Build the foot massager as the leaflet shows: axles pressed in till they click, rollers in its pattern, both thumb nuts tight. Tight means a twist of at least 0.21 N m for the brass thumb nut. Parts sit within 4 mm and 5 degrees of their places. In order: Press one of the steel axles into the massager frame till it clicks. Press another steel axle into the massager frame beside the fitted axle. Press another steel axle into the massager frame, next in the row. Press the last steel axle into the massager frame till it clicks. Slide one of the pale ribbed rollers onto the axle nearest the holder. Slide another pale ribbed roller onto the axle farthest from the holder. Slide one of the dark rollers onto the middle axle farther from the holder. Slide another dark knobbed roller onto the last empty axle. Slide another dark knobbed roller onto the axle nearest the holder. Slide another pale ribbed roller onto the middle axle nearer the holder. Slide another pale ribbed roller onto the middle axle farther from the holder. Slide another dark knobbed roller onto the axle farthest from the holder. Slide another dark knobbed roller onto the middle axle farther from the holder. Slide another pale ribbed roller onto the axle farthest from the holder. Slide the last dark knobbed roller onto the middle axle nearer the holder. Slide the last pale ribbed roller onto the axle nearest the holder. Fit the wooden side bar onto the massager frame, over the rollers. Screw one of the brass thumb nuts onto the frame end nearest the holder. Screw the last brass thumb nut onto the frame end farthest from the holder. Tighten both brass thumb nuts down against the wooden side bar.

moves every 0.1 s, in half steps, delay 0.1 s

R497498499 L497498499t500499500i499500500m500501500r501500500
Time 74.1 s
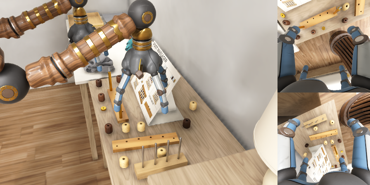C534 R499626431500600500436500577195t500390679i609500679m500609679r391500679e408588392 L435634518500600500564500423195t500610679i610500679m500390679r390500679e339586485

R495500496500502500500t500506500i494500500m500494500r506500500 L485498502500504500500t500494500i494500500m500506500r506500500
R492506493500504500500t500512500i489500500m500489500r511500500 L467498507500512500500t500488500i488500500m500512500r512500500
R484510488500506500500t500511500i489500500m500489500r511500500 L441498513500520500500t500489500i488500500m500512500r512500500
R479514482500508500500t500508500i489500500m500489500r511500500 L416498518500528500500t500491500i489500500m500511500r511500500
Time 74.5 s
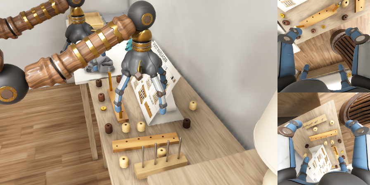C534 R498627430499600500438500579178t500401679i599500679m500599679r401500679e406588391 L429634520500600500557500418177t500599679i598500679m500402679r402500679e333587484

R472518475500510500500t500505500i489500500m500489500r511500500 L402496521500532500500t500494500i489500500m500511500r511500500
R469520469499514498500t500505500i489500500m500489500r511500500 L395496522500534500500t500495500i489500500m500511500r511500500
R465522467499516498500t500506500i489500500m500489500r511500500 L395498522500536500500t500495500i489500500m500511500r511500500
R463522463500516500500t500507500i489500500m500489500r511500500 L395498522501536502500t500493500i489500500m500511500r511500500
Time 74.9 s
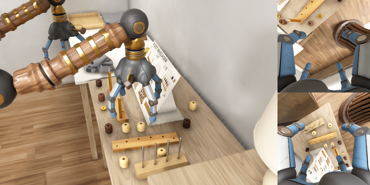C534 R493631425500600499445500584160t500408679i587500679m500587679r413500679e400589389 L410633524501600500536500407159t500592679i587500679m500413679r413500679e320590480

R462520462500516500500t500508500i489500500m500489500r511500500 L397498521499536503500t500492500i489500500m500511500r511500500
R463516459500518500500t500508500i489500500m500489500r511500500 L397498521499534503500t500491500i488500500m500511500r511500500
R462514457500518500500t500509500i489500500m500489500r511500500 L397498521501534502500t500491500i488500500m500512500r512500500
R460512458500518500500t500509500i489500500m500489500r511500500 L397496521501536502500t500491500i488500500m500512500r512500500
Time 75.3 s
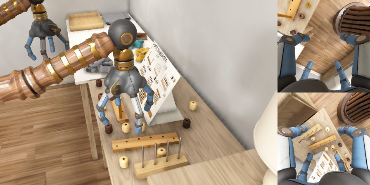C534 R485636416500600500457500590137t500417679i574500679m500574679r426500679e390591383 L387632529501600500509500400136t500582679i573500679m500427679r427500679e304591474

R460510458500518500500t500509500i488500500m500488500r512500500 L397496521501536502500t500491500i488500500m500512500r512500500
R460508458500520500500t500509500i488500500m500488500r512500500 L395498522501534502500t500491500i488500500m500512500r512500500
R460506458500520500500t500510500i488500500m500488500r512500500 L395498522501534502500t500489500i488500500m500512500r512500500
R460504458500518500500t500511500i487500500m500487500r513500500 L397498521499536503500t500488500i488500500m500512500r512500500
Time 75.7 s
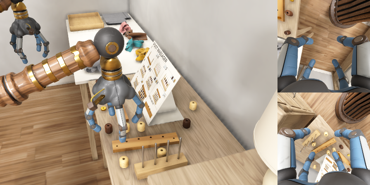C534 R476638407500600500471500596111t500429679i560500679m500560679r440500679e380591379 L364632534501600500481500402109t500570679i559500679m500441679r441500679e290589467

R462502457500518500500t500512500i487500500m500487500r513500500 L397496521499536503500t500488500i487500500m500513500r513500500
R464502461500518500500t500512500i487500500m500487500r513500500 L399496520501534502500t500487500i487500500m500513500r513500500e445484483
R470502467501514502500t500513500i487500500m500487500r513500500 L401496519501534502500t500487500i494500500m500507500r507500500
R474500471501512502500t500513499i487500499m500487499r513500499 L405496519501534502500t500487500i494500500m500506500r506500500
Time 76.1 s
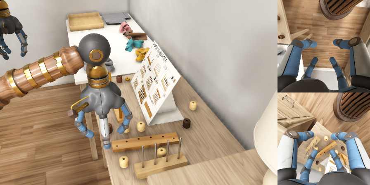C534 R468638399501600500484500599081t500444679i545500679m500545679r455500679e369589375 L341631539500600500455500411078t500554679i544500679m500456679r456500679e278586462

R480500477498510501500t500513499i486500499m500486499r514500499 L421498515501528502500t500491500i498500500m500501500r502500500
R486500483498506501500t500513500i488500500m500488500r512500500 L444498511501518502500t500495498i488500497m500511497r511500497
R491500489500504500500t500512500i495500500m500495500r505500500 L468498504501510502500t500497500i498500500m500502500r502500500
Rt500512500i496500500m500496500r504500500 L488498500t500496499i496500499m500504499r504500499
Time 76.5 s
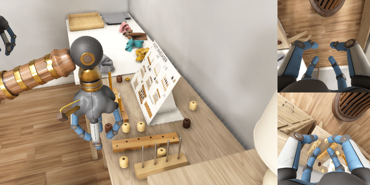C534 R464638395500600500491500600046t500463679i529500679m500529679r471500679e364588373 L325631543500600500438500421059t500542678i535500678m500464678r464500678e268582458

R500502496t500501500i497500499m500497499r503500499 Lt500490497i490500496m500510496r510500496
Rt500504497i488500495m500488495r512500495 L501500497500500500500t500501500i502500500m500498500r498500500
Rt500503500i499500500m500499500r501500500 Lt500501502i505500502
Lt500503502i508500503m500492503r492500503
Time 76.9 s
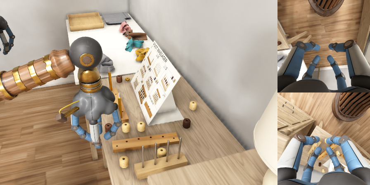C534 R464638394500600500491500600034t500469677i522500677m500522677r478500677e364588373 L325631543500600500438500421052t500538677i533500677m500466677r467500677e268582458

hold
Rt500501499i498500499m500498499r502500499
R499500494t500507496i489500494m500489494r511500494 L499496494
Rt500502500i501500500m500501500r499500500
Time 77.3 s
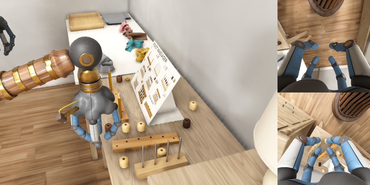C534 R464638394500600500491500600033t500472678i524500678m500524678r476500678e364588373 L325631543500600500438500421059t500539679i539500679m500461679r461500679e268582458

Rt500502500i499500500m500498500r502500500
Rt500503499i496500498m500496498r504500498
Rt500499501i504500502m500504502r496500502
hold
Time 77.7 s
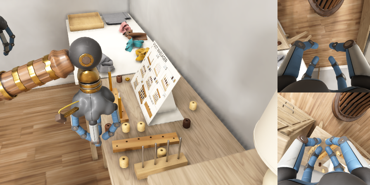C534 R463638394500600500491500600023t500476676i519500675m500519675r481500675e363588373 L325631543500600500438500421059t500539679i539500679m500461679r461500679e268582458

B505502496
B513506490
B522510484
B530513479
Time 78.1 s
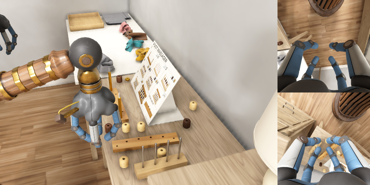C534 R465638394501600500494500600033t500474679i526500679m500526679r474500679e365588377 L330630546500600500436500423059t500539679i539500679m500461679r461500679e272582465

Rm500501500 B538516474
R504500507 B545519469
B550521465
B553522462
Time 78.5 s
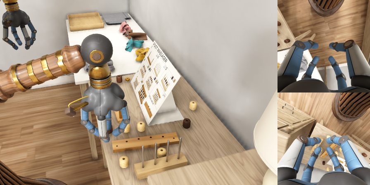C534 R471638400500600500502500600034t500473679i526500679m500527679r474500679e369588388 L350630563500600500430500428059t500539679i539500679m500461679r461500679e282582482

B556523459
B558524458
B558524458
B556523459
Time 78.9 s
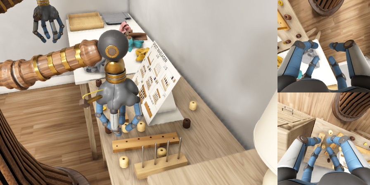C534 R481638406500600500515500599034t500473679i526500679m500527679r474500679e378588407 L381630583500600500422500438059t500539679i539500679m500461679r461500679e304582511

B554523461
B551522463
B546519466
B539516471
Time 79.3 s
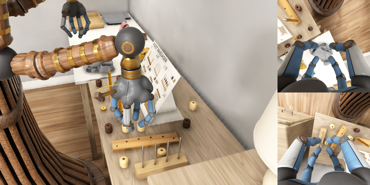C534 R492638411500600500526500596034t500473679i526500679m500527679r474500679e390588424 L414631598500600500415499448059t500539679i539500679m500461679r461500679e328582536

B532514477
B524511482
L495498496 B516508488
B508504494
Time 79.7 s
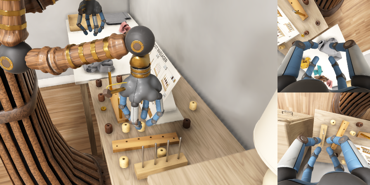C534 R498638412500600500533500595034t500473679i526500679m500527679r474500679e397588434 L432631605500600500412499453059t500539679i539500679m500461679r461500679e344582550

hold
hold
hold
hold
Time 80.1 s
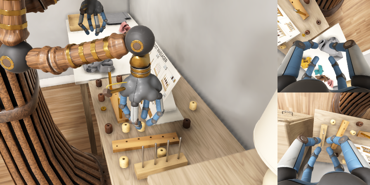C534 R498638412500600500533500594034t500473679i526500679m500527679r474500679e398588435 L433630605500600500411500454059t500539679i539500679m500461679r461500679e347582552

hold
hold
hold
hold
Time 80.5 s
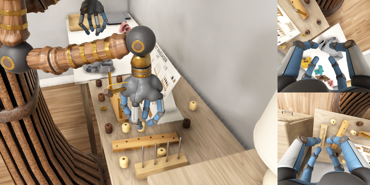C534 R498638412500600500533500594034t500473679i526500679m500527679r474500679e399588435 L434631605500600500411500454059t500539679i539500679m500461679r461500679e347582552

hold
R497500499 L496500497
R499510498e500510500 L499510498e500512500
R499526498e500526500 L500524500e500526500
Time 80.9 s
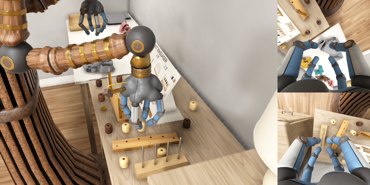C534 R498639412500600500533500594034t500473679i526500679m500527679r474500679e399589435 L434632605500600500411500454059t500539679i539500679m500461679r461500679e347583552

R499538498e500538500 L498538501e500538500
R498548501e498540501 L497548499e497540499
R497548499e498540501 L497548499e497540499
R499542498e499540498 L497542499e500540500
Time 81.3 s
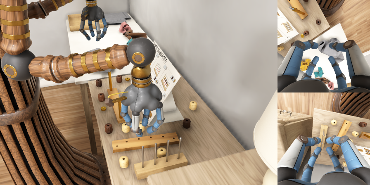C534 R498649412500600500533500594034t500473679i526500679m500527679r474500679e399598435 L434642605500600500411500454059t500539679i539500679m500461679r461500679e347592552

R499538498e500540500 L497538499e500540500
R497538499e500540500 L499538498e500540500
R497538499e500540500 L499538498e500540500
R499538498e500540500 L499538498e500540500
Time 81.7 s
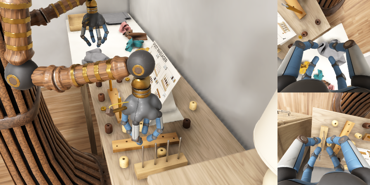C534 R498657412500600500533500594034t500473679i526500679m500527679r474500679e398604435 L434650605500600500411500454059t500539679i539500679m500461679r461500679e347598552

R499532498e502540499 L497532499e500540500
R498522501e503536501 L497522499e503536501
hold
R499500498
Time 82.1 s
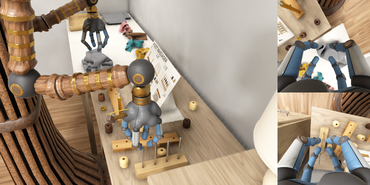C534 R498663412500600500533500594034t500473679i526500679m500527679r474500679e399613435 L434656605500600500411500454059t500539679i539500679m500461679r461500679e347607552

hold
hold
hold
R500518500t500503500i496500500m500496500r504500500
R502540503t500504500i495500500m500495500r505500500
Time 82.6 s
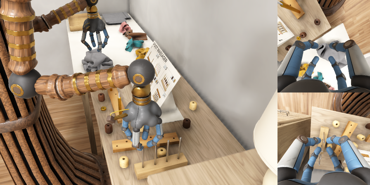C534 R498664412500600500533500594034t500473679i526500679m500527679r474500679e399613435 L434656605500600500411500454059t500539679i539500679m500461679r461500679e347607552

R501564502t500504500i495500500r505500500
R500578500t500504500i495500500m500495500r505500500
R499568498t500504500i495500500m500495500r505500500
R499546498t500504500i495500500m500495500r505500500
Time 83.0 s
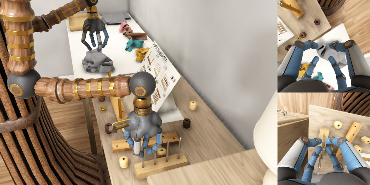C534 R499676413500600500533500594024t500478679i521500679m500522679r479500679e398613435 L434656605500600500411500454059t500539679i539500679m500461679r461500679e347607552

R497524499t500504500i494500500m500495500r506500500
R498510501t500504500i494500500m500495500r506500500
Rt500505501i494500500m500494500r506500500
R499502498500500500500t500505500i494500499m500494499r506500499
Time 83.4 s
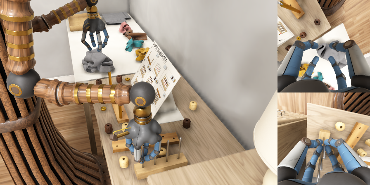C534 R499683413500600500533500594012t500484679i514500679m500515679r486500679e397613435 L434656605500600500411500454059t500539679i539500679m500461679r461500679e347607552

Rt500505499i494500499m500494499r507500499
Rt500506499i499500499m500496499r501500499
Rt500502499i496500498m500497499r504500498
R497498499t500505497i489500494m500491495r511500494
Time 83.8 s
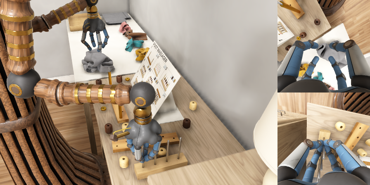C534 R499683413500600500533500594005t500488679i512500680m500512680r488500680e398613435 L434656605500600500411500454059t500539679i539500679m500461679r461500679e347607552

R497480499t500509494i482500490m500484490r518500490
R498460501t500512492i479500487m500481487r521500487
R499446503
R499442507m500483489
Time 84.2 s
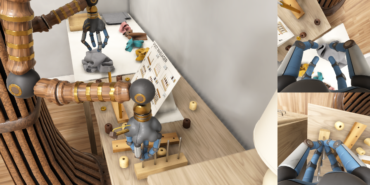C534 R499679413500600500533500594003t500489679i511500679m500511679r489500680e397613435 L434656605500600500411500454059t500539679i539500679m500461679r461500679e347607552

R498452529i481501488
R495466556500498500500
R492478587500496500500
R489484614501496502500
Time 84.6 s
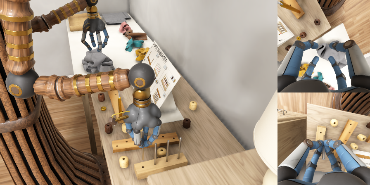C534 R498668422501600499532500595002t500489678i511500679m500511678r489499679e396613435 L434656605500600500411500454059t500539679i539500679m500461679r461500679e347607552

R487490631501496502500
R486496639503494501500e498500505
R485500640502494499500
R483502641502496499500
